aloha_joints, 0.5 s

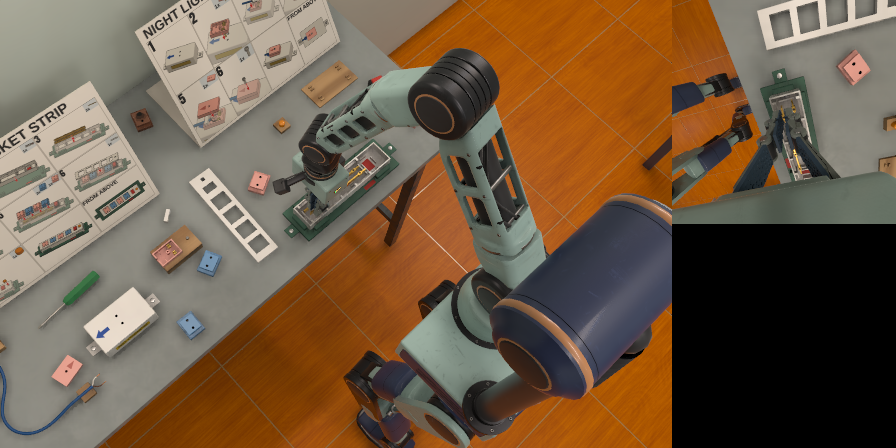R joints 3 33 11 123 -12 25 -72, 425 48 63, 0 1 -100, 100 -1 0, 6. Torso joints 386. Base. Camera 26 489 1467, 23 -29 -93, -69 -72 6
[0.054, 0.573, 0.191, 2.147, -0.216, 0.440, -1.257, 0.04, 0.386, 0.000, 0.000, 0.000]

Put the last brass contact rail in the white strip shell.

[0.049, 0.589, 0.184, 2.146, -0.222, 0.425, -1.252, 0.00, 0.386, 0.000, 0.000, 0.000]
